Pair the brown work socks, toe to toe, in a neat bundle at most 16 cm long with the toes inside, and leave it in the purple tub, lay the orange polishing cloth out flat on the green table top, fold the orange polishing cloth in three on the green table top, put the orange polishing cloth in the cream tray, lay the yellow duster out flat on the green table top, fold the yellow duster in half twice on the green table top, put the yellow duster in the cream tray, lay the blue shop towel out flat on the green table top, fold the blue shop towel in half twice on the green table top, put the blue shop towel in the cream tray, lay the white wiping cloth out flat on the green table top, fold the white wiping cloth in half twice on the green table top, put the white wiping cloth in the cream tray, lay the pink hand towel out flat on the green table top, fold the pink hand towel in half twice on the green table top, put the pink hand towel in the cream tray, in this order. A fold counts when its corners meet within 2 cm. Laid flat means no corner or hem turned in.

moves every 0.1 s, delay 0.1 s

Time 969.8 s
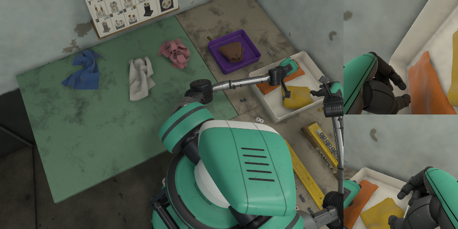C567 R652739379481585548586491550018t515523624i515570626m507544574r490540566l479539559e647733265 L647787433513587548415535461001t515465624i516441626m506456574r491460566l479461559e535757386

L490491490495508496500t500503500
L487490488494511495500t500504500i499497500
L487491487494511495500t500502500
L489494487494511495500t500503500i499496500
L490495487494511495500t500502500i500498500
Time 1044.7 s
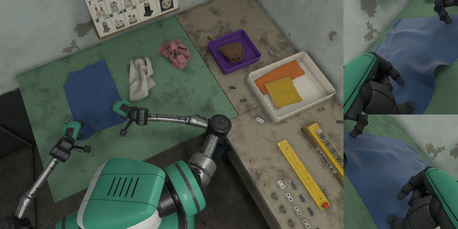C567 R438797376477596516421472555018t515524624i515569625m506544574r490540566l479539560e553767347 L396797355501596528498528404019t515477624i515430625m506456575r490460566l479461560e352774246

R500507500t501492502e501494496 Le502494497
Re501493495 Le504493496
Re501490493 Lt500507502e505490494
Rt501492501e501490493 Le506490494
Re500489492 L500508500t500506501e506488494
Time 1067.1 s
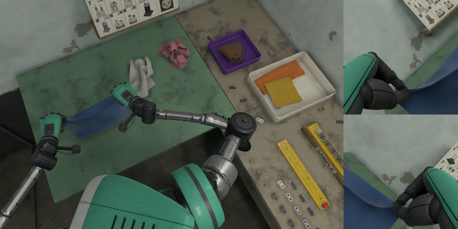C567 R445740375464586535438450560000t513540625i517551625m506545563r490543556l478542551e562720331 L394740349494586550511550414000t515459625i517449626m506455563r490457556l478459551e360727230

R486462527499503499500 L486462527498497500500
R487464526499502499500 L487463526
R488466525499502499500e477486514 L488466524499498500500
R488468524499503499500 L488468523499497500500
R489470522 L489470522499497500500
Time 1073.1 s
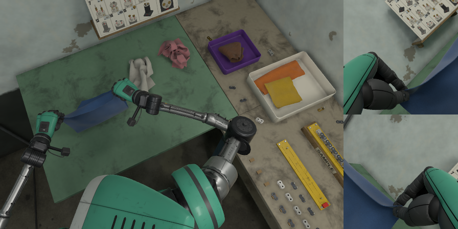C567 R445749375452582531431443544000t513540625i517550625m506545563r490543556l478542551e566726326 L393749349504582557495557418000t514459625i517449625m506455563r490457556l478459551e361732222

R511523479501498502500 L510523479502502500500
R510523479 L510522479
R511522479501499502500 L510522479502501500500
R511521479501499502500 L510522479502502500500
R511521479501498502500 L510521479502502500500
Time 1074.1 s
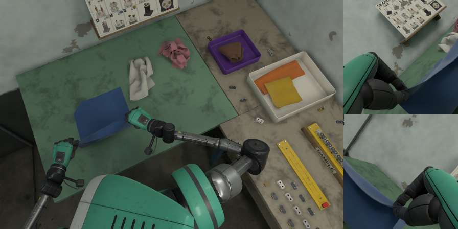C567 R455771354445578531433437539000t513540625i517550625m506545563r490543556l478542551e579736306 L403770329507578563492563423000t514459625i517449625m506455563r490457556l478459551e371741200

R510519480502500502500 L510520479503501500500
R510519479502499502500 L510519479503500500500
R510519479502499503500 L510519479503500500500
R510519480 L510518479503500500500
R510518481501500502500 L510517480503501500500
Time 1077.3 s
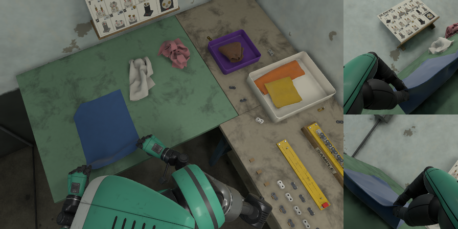C567 R464784337439571535438430536000t513540625i517550625m506545563r490543556l478542551e580748274 L412784310508571570492570429000t514459625i517449625m506455563r490457556l478459551e393750180

R485471526497502495500 L487471527494498500500
R486471527497501495500 L487471527494498500500
R486470528497501495500 L486471528494498501500
R486470529497502495500 L485471529495498501500
R486469529497502495500 L485470529495498501500
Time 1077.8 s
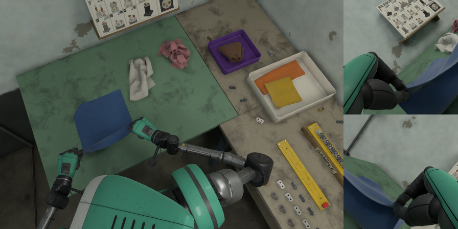C567 R457771350447578533434437541000t513540625i517550625m506545563r490543556l478542551e580735305 L405770324505578562494562422000t514459625i517449625m506455563r490457556l478459551e371740198

R485469529497502495500 L485469529494499501500
R485467530498501496500 L486467530494499501500
R484466531498501497500 L486465531496499500500
R485464532 L486464533498498500500
R484462533499502499500 L484462534
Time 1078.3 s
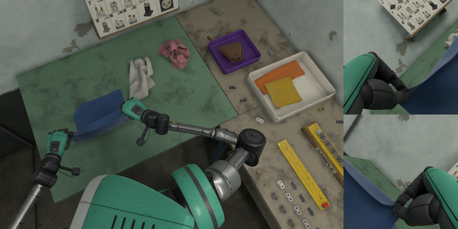C567 R450755365454583531431444546000t513541625i517550625m506545563r490543556l478542551e571728321 L398755339503583555496555417000t514459625i517449625m506455563r490457556l478459551e362733216

R483461535 L483460534500498500500
R482459536500502500500 L482459535
R482458536500502500500 L483458536500498500500
R483458536500502500500 L483459536
R483459535500502499500e471484521 L483460535499498500500
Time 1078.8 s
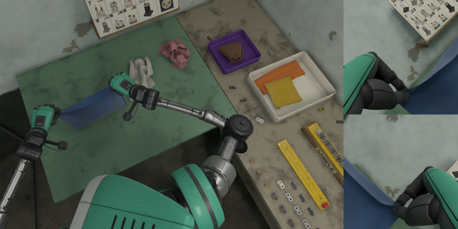C567 R441735383455584531431445548000t513541625i517550625m506545563r490543556l478542551e557724332 L389735357501584554498554416000t514459625i517449625m506455563r490457556l478459551e361728235

R484462533500502499500 L483462533499498500500
R484465532500502500500 L484465532500498500500
R485470530500502500500 L485470530500498500500
R486474529500502500500 L486474529500498500500
R486478527500502500500 L487478527
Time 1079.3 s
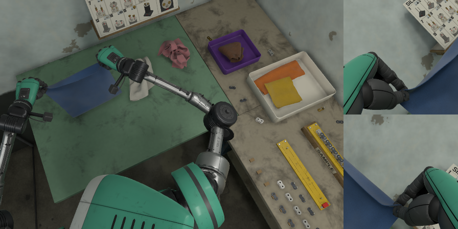C567 R433718399457585532432447550000t513541625i517550625m506545563r490543556l478542551e542716340 L381718373500585553501553415000t514459625i517449625m506455563r490457556l478459551e364721252

R487481527 L487480526500498501500
R487483526 L486482526
R487483526501501500500 L486482526
R487483526 L487484526501499500500
R488484525501502500500 L488484526
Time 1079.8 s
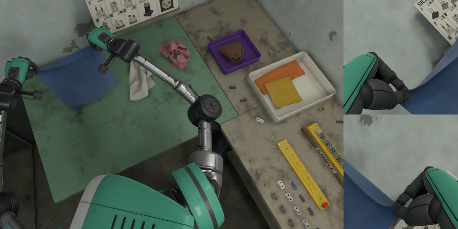C567 R426709413458585532432447552000t513541625i517550625m506545563r490543556l478542551e527710343 L374708387499585552502552415000t514459625i517449625m506455563r490457556l478459551e370713265

R489486524 L488486524501498500500
R490488522 L489487522
R491489519 L491489518
R492491515500502501500 L493491515
R495493511 L494494510501498500500
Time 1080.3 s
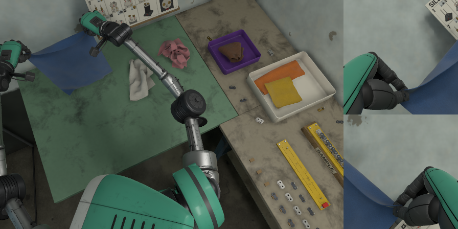C567 R420703424458585533433447552000t513541625i517550625m506545563r490543556l478542551e514703343 L369702398499585553503553415000t514459625i517449625m506455563r490457556l478459551e378705275

R497495507 L496496507
R499497503501501500500
hold
R500501500 L500500500
L500501500
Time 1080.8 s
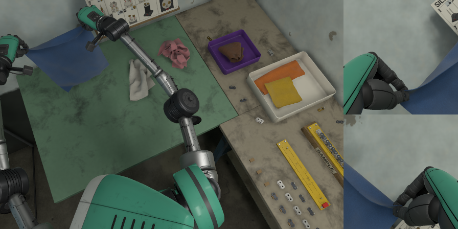C567 R419701427459585534435447553000t513541625i517550625m506545563r490543556l478542551e511701342 L367701401498585553504553416000t514459625i517449625m506455563r490457556l478459551e380703277

R500501500 L500501500
hold
L500500499
hold
hold
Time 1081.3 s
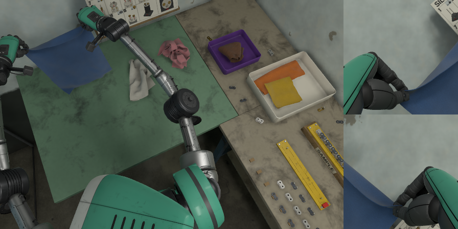C567 R419702427459585534435447553000t513541625i517550625m506545563r490543556l478542551e511701342 L367701401498585553504553416000t514459625i517449625m506455563r490457556l478459551e380704277

hold
hold
hold
hold
hold
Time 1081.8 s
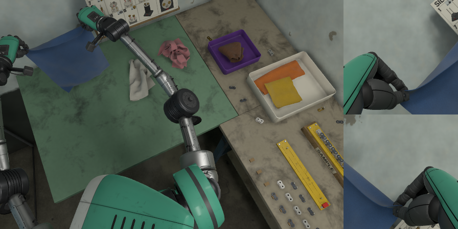C567 R419702427459585534435447553000t513541625i517550625m506545563r490543556l478542551e511701342 L367701401498585553504553416000t514459625i517449625m506455563r490457556l478459551e380704277

hold
hold
hold
hold
hold
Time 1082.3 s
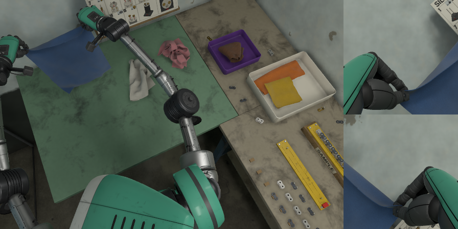C567 R419702427459585534435447554000t513541625i517550625m506545563r490543556l478542551e511701342 L367701401498585553504553416000t514459625i517449625m506455563r490457556l478459551e380704277

R502504497 L502504497
R503509494 L503509494
R504512492 L503512492
R505510491e515507501 L503511491
R505510490 L505510491
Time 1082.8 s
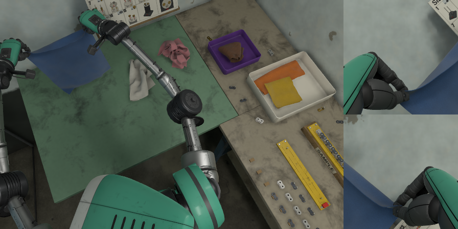C567 R420705424459584534435447553000t513541625i517550625m506545563r490543556l478542551e516705343 L368705398497584553504554416000t514459625i517449625m506455563r490457556l478459551e377708274

R505508490 L505508490
R505509490 L505509489
R505506490 L505506489
R506505489500499500500 L505506488
R506504488 L506504488499501500500
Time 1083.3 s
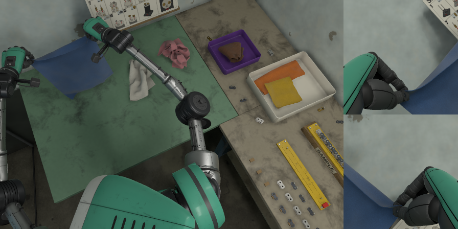C567 R422709420459584534435446553000t513541625i517550625m506545563r490543556l478542551e523709343 L371709393497584554504554416000t514459625i517449625m506455563r490457556l478459551e373713268

R506504487 L506504487
R507503487 L507503487
R507504486499499499500 L506505486e490505487
R507504487 L507504486500501500500
R506505486e515503499 L507505486
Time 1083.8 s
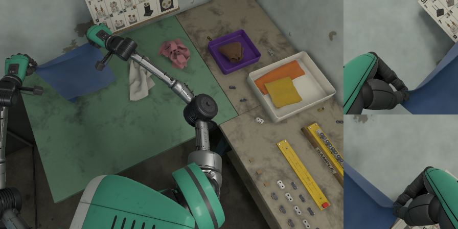C567 R426711413459585533434447553000t513541625i517550625m506545563r490543556l478542551e530712343 L374711387498585553504553415000t514459625i517449625m506455563r490457556l478459551e369716262

R507505485500499500500 L507505486
R508507484 L507507485500501500500
R508508484500499501500 L507507484
R508508484500499501500 L508509484500502500500
R508510483500498500500 L509510483
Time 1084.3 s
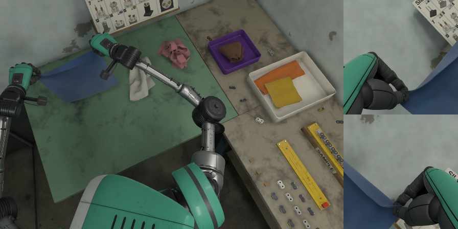C567 R430715406458584533434446552000t513541625i517550625m506545563r490543556l478542551e539715341 L378714380498584553502553416000t514459625i517449625m506455563r490457556l478459551e366720255

R508510483500498500500 L509511482501502499500
R509511482 L509511482
R510512481500499501500 L508512481
R509512482 L508511482500501500500
R506508488500499500500 L506508488
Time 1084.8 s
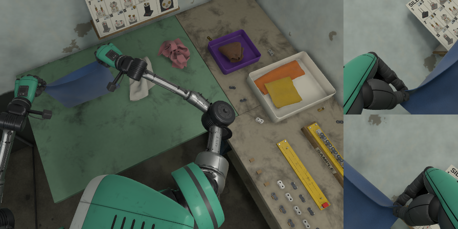C567 R434721397456584533433445550000t513540625i517550625m506545563r490543556l478542551e547719338 L382720371500584554501554416000t514459625i517449625m506455563r490457556l478459551e363724246

L503503496500501500500
hold
hold
R500500500
L500499499
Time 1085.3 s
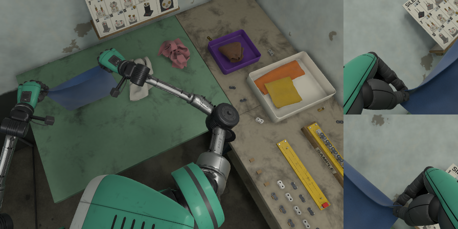C567 R435722395456584532432445550000t513540625i517550625m506545563r490543556l478542551e548719338 L383722369500584555500555416000t514459625i517449625m506455563r490457556l478459551e363725245

hold
hold
hold
hold
hold
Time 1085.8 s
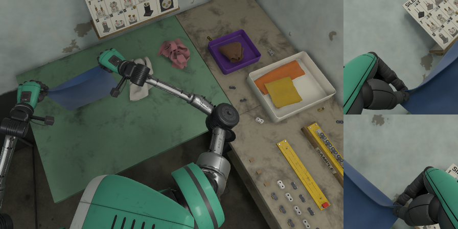C567 R435722395456584532432445550000t513540625i517550625m506545563r490543556l478542551e548719338 L383722369500584555500555416000t514459625i517449625m506455563r490457556l478459551e363725245

hold
hold
hold
hold
R504508493500499500500 L504508493
R508516486501499501500 L507517485501501500500
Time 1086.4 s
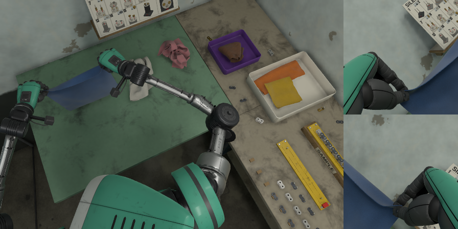C567 R435722395456584532432445550000t513540625i517550625m506545563r490543556l478542551e549719337 L383722369500584555500555416000t514459625i517449625m506455563r490457556l478459551e362725244

R510522481501498501500 L510522481501502500500
R510520480 L510521481501502500500
R509521480500498501500 L510521481501502500500
R509522481 L509522481
R509522481500498501500 L509521481501501500500
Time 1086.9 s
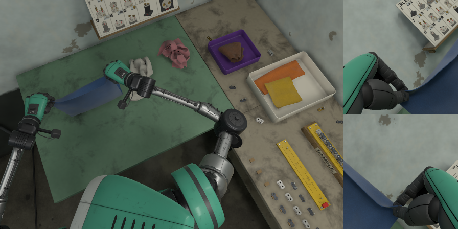C567 R440733385454583532432444547000t513540625i517550625m506545563r490543556l478542551e558724332 L388732359502583556498556417000t514459625i517449625m506455563r490457556l478459551e362730233

R510522481 L509521481501501500500
R511522481501498501500 L509522480501502500500e498502478
R511522481e516502488 L510523480
R510523481 L509523480501502500500
R509523480501498501500 L509523480
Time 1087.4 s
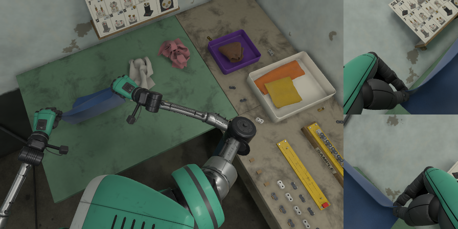C567 R445744376452582532432442545000t513540625i517550625m506545563r490543556l478542551e567726325 L393744350503582557496558418000t514459625i517449625m506455563r490457556l478459551e361732222

R509524479 L509524480501502500500
R510524479501498501500 L510523480501502499500
R510523480 L510523480502502500500
R510524479500498501500 L510524480
R510523479501498502500 L510524480501501500500
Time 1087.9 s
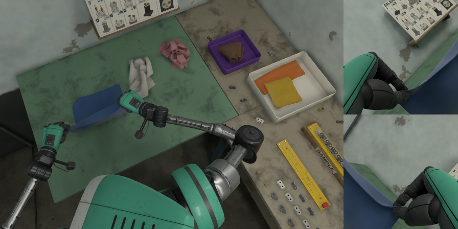C567 R450755366450580532432440542000t513540625i517550625m506545563r490543556l478542551e573730318 L398755340505580560493560420000t514459626i517449625m506455563r490457556l478459551e364735211

R510523480 L510523479501501499500
R510522480501499501500 L510522479501502500500
R509521480501498501500 L510522480502502500500
R509522480501498502500 L509521481502501500500
R509521481501499502500 L510521481503501499500
